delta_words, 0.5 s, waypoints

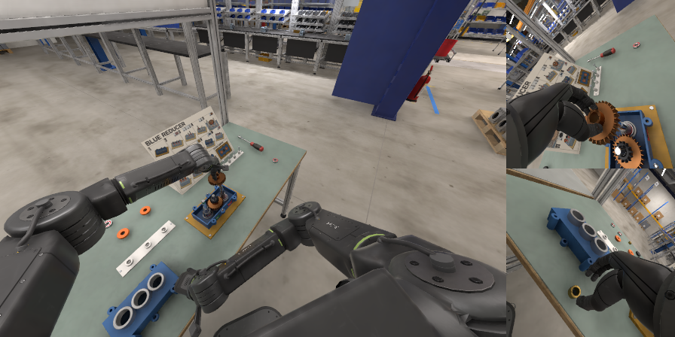R -193 650 93, 0 100 0, -95 0 32, 36, tips 13 15 105, 20 64 105, 5 63 105, -8 34 56, -18 33 50. L -151 512 464, 0 100 -1, 1 -1 -100, 21, tips 12 -21 104, 21 -55 105, 5 -55 105, -8 -36 47, -18 -35 43. Base. Head -20 45. Camera 1564, 0 72 70, 100 0 0

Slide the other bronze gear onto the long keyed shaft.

R near 1 tipaway 0t500499500m500500500l500500500 L right 11 down 11 away 8 ccw 1 close 15t503468486i497515495m499516492r500501500l501501501 B500500500
